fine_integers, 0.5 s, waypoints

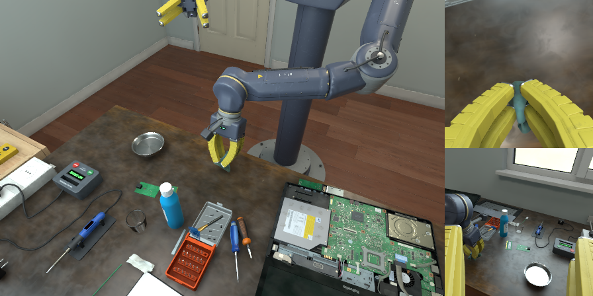R 553 -188 357, 85 50 -15, 51 -86 0, 110. L 708 91 48, 25 3 -97, 13 -99 0, 5. Camera 1119 451 665, -53 -46 -72, -64 77 -3
55272,-18781,35660,-20736,-5706,-17868,11011,70843,9118,4751,-30953,-2050,-3984,510

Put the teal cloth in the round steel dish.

52963,-20192,36090,-20731,-5724,-17869,11014,74119,-921,7773,-31194,1428,-6715,428
